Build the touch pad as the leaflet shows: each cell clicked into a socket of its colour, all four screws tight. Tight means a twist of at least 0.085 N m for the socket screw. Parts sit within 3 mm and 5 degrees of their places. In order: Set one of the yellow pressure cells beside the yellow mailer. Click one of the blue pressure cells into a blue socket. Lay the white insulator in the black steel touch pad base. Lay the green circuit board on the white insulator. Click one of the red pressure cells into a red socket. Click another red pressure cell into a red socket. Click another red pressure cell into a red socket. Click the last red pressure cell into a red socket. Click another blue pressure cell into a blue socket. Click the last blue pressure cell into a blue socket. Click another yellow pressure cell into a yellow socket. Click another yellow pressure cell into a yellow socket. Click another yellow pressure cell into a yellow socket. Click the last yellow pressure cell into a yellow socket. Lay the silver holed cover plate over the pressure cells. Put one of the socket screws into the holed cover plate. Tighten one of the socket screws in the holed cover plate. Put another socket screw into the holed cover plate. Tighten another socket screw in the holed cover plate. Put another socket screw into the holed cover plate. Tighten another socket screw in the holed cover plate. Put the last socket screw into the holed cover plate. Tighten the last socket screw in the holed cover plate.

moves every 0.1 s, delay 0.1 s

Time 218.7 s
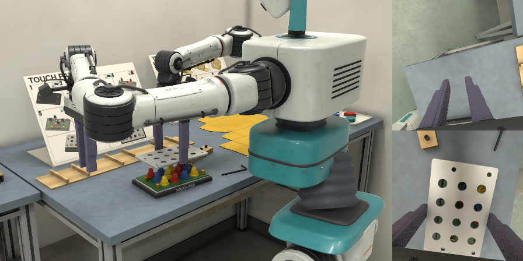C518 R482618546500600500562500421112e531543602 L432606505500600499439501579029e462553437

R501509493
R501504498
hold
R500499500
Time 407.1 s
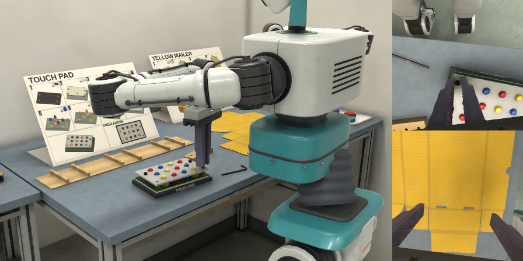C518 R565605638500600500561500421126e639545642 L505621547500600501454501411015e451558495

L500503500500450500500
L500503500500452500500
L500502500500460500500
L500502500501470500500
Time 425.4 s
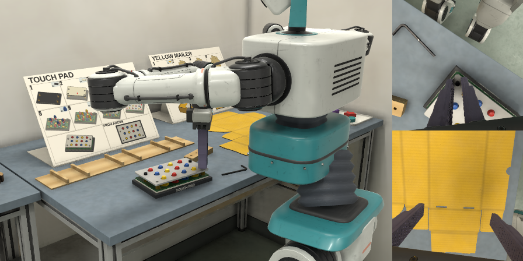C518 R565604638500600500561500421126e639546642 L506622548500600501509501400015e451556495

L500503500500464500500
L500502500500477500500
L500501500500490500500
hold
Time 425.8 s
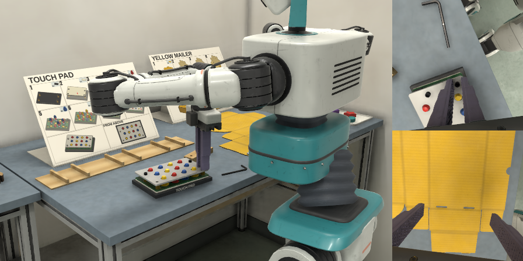C518 R565604638500600500561500421126e639546642 L505623548500600501545501411015e451558494

hold
L500500500500500500496
hold
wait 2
L500500500500500500497
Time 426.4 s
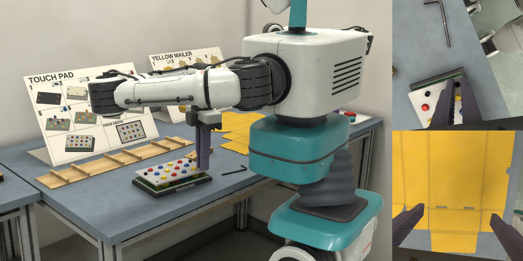C518 R565604638500600500561500421126e639546642 L505623548500600501545501411011e451558494

hold
L500500500500502500500
L500500500500512500500e500495501
L500499500500524500497
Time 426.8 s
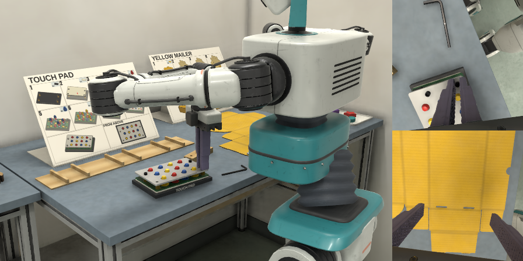C518 R565605638500600500561500421126e639546642 L505623548499600501544501410009e451558494

L501499500500536500500
L501499500500545500500
L501499500500549500500
L501499500500550500500
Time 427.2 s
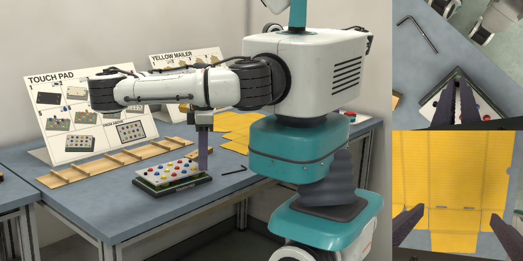C518 R565605638500600500561500421126e639546642 L505623547500600501495501400009e451556495

L501499500500550500500e499494500
L501499500500550500500
L501499500500550500500
L501499500500550500500
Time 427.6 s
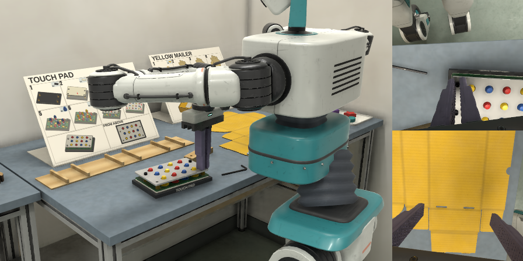C518 R565605638500600500561500421126e639546642 L505623547500600501421501438009e451554495

L501499500500550500500
L501499500500550500500e500494501
L501498500500550500500
L501498499500550500500
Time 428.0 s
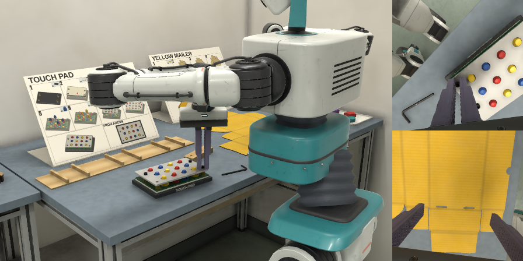C518 R565605638500600500561500421126e639546642 L504623547501600501400501500009e451553495

L501499499500550500500
L501499499499550500500
L501499500499550500500e500495502
L501499500500550500500
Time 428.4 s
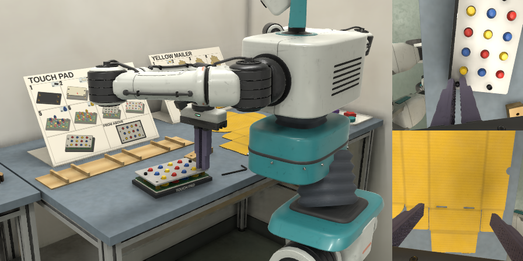C518 R565604638500600500561500421126e639546642 L504623547501600500428501569009e451552495

L501499500500550500500
L501499500500549500500
L501499500500541500500
L501499500500530499506
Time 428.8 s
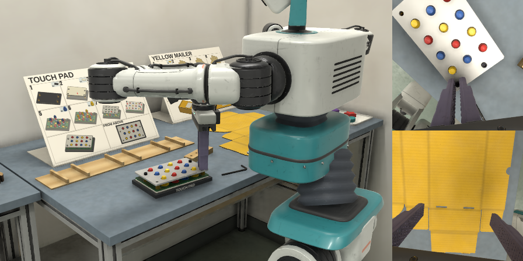C518 R565605638500600500561500421126e639545642 L503623548500600499502501600009e451550495

L501499500500517499500
hold
hold
hold
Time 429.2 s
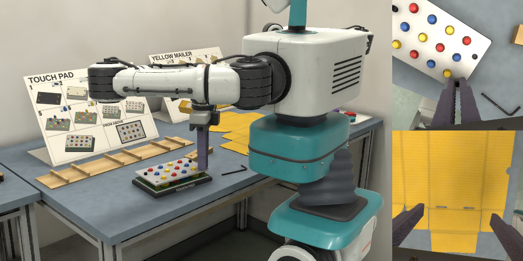C518 R565604638500600500561500421126e639545642 L504623548500600499524501597015e451550495

hold
L499500500500498500500
L499499500500488500500e500497500
L500498500500476500500
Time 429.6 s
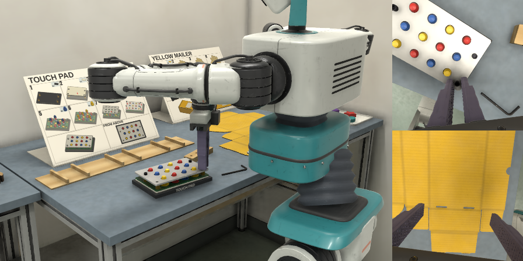C518 R565605638500600500561500421126e639545642 L504623548500600499522501597015e451550495

L500497499500464500500
L500496499500455500500
L500496500500451500500
L500496501500450500500e500498501
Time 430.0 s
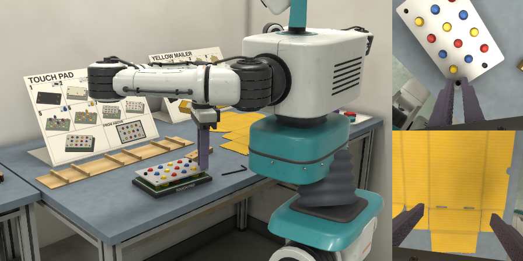C518 R565604638500600500561500421126e639546642 L504621547501600500472501596015e451550495

L500498500499450500500
L500499499499450500500
L499500500500450500500
L499500500500450500500
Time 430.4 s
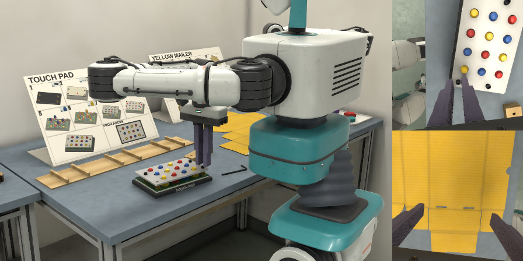C518 R565604638500600500561500421126e639546642 L504620546501600500409501542015e451551495

L500500500500450500500e500500500
L501500501500450500500
L501500501500450500500
L500500500500450500500
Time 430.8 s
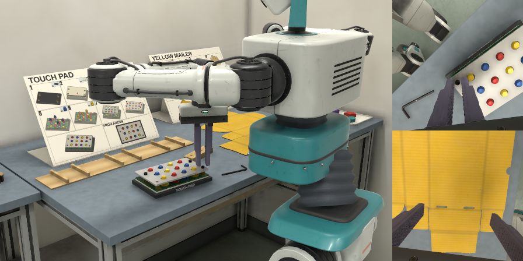C518 R565604638500600500561500421126e639546642 L505620547501600500403501476015e451551495

L500500500500450500500
L500500500500450500500e500500500
L500501500500450500500
L500502500500450500500
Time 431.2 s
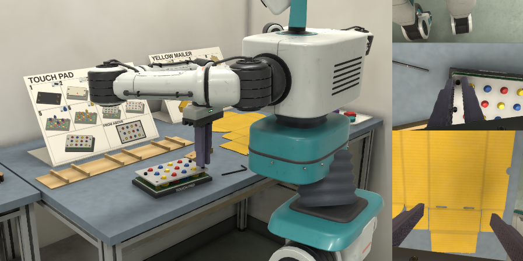C518 R565604638500600500561500421126e639546642 L505620547500600501454501411015e451552495

L500504500500450500500
L500505500500452500500
L500504500501460500500e500503498
L499503500501470500500
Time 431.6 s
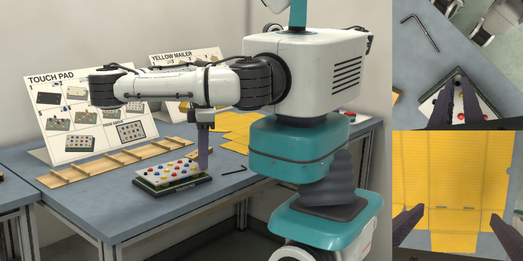C518 R565605638500600500561500421126e639545642 L506622548499600500525501403015e451554495

L499501500500483500500
hold
L500500500
hold
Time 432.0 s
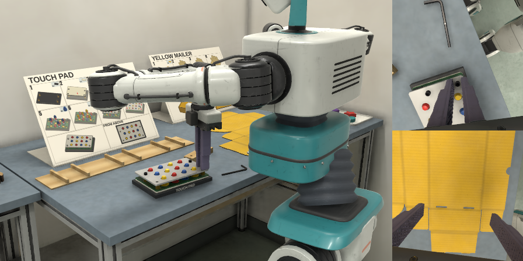C518 R565605638500600500561500421126e639545642 L505623548499600501545501411015e451555495

L500500500500500500485
hold
hold
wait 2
L500500500
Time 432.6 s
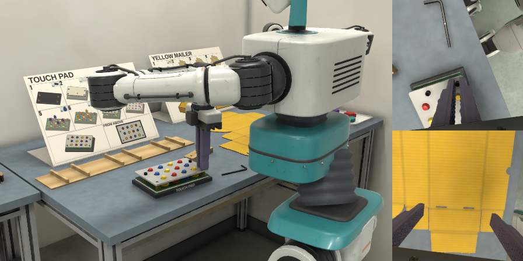C518 R565604638500600500561500421126e639545642 L505623548499600501545501411009e451555495

L500500500500502500500
L500500500500512500500
L500500500500524500500
L501500500500536500500
